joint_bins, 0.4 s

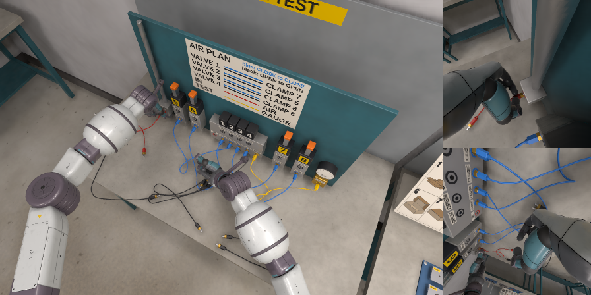R joints 96 14 -67 82 81 -53 156, 826 269 936, 19 98 -4, 0 -4 -100, 8, tips 24 38 133, 26 79 136, 9 54 93. L joints 112 45 -81 50 64 -78 105, 964 558 870, 26 -33 -91, 0 -94 34, 0, tips 23 -44 133, 27 -71 136, 9 -54 87. Torso joints 380. Base. Camera 469 -85 1949, 40 25 -88, 49 -87 -3

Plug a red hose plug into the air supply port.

128 128 128 128 128 128 128 19 128 128 128 128 128 128 128 128 128 128 126 128 125 128 128 127 0 129 126 126 128 130 127 128 128 127 128 128 128 128
